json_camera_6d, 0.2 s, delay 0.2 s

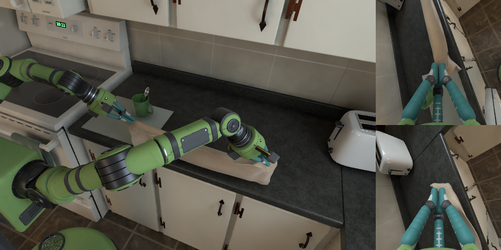R 244 109 763, 65 51 56, -27 84 -47, 4. L -207 -20 896, 72 50 48, -30 85 -43, 4. Camera 774, 2 -75 -66
{"right": {"position": [0.244, 0.109, 0.763], "rotation": [0.708, -0.157, -0.688, -0.266, 0.844, -0.467], "gripper": 0.004}, "left": {"position": [-0.207, -0.020, 0.896], "rotation": [0.626, -0.164, -0.762, -0.298, 0.853, -0.429], "gripper": 0.004}}

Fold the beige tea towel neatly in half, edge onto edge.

{"right": {"position": [0.228, 0.150, 0.750], "rotation": [0.708, -0.157, -0.688, -0.266, 0.844, -0.466], "gripper": 0.001}, "left": {"position": [-0.217, 0.018, 0.897], "rotation": [0.626, -0.163, -0.762, -0.299, 0.853, -0.428], "gripper": 0.002}}
